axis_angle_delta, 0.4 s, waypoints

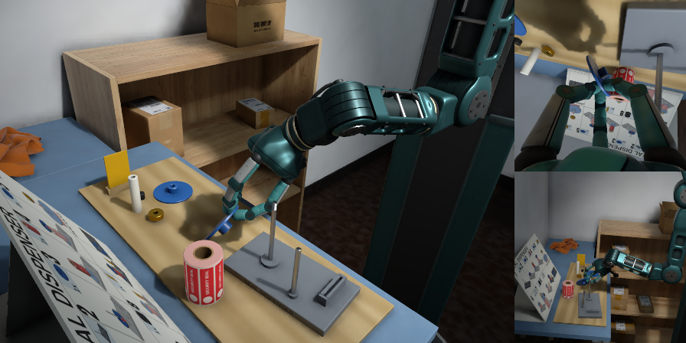R 411 -238 961, 57 -33 -75, 59 81 9, 1, tips 0 -6 151, 11 6 152, -6 4 152. Camera 827 84 1344, -72 -48 -51, -57 82 4

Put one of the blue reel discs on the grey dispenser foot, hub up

position: 0.6 -1.9 0.1; rotation: 0.60 -0.50 -0.63 20.1; gripper: 0.0; thumb: 0.0 0.9 -0.5; index: -1.5 -0.8 -0.9; middle: 1.4 -0.8 -0.9
